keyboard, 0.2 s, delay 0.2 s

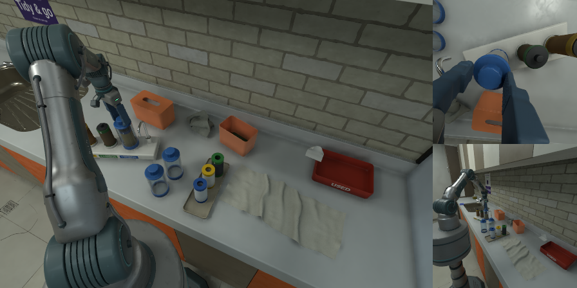R -429 691 739, 0 100 0, -83 0 56, 56. Base. Camera 901, 1 76 65, 100 -1 0

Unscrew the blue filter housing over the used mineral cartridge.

> d8 r1 w4 e17
